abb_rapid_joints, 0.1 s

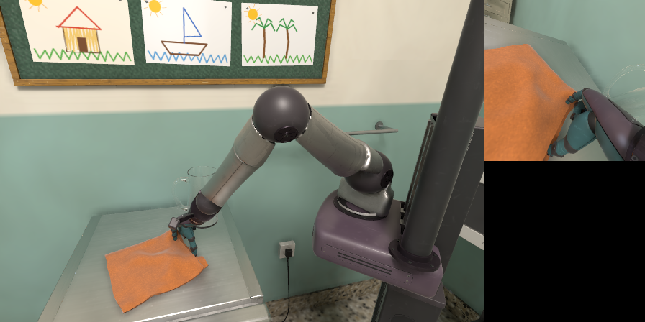R joints -62 60 -40 105 124 4 -66, 538 201 17, 2 0 -100, 98 -19 2, 61, tips 15 -5 124, 15 99 125, 7 44 75, -10 41 65, -21 39 60. Torso joints 753. Camera 35 695 576, 47 -81 -36, -86 -51 1
MoveAbsJ [-61.8,60.2,-40.4,105.3,124.1,3.7,-66.5], vmax, fine, tool0;
g_MoveTo 61.2;
Set_thumb [15.3,-4.6,124.4];
Set_index [14.8,99.4,125.0];
Set_middle [6.6,43.8,74.6];
Set_ring [-9.8,40.7,65.5];
Set_little [-21.4,39.1,59.8];
Set_torso [753.0];

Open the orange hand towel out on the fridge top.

MoveAbsJ [-60.2,59.8,-38.6,104.5,123.8,1.6,-66.1], vmax, fine, tool0;
g_MoveTo 44.9;
Set_thumb [15.3,11.4,125.4];
Set_index [15.8,82.4,127.0];
Set_middle [6.6,43.8,71.6];
Set_ring [-9.8,40.6,63.5];
Set_little [-21.4,39.1,57.8];
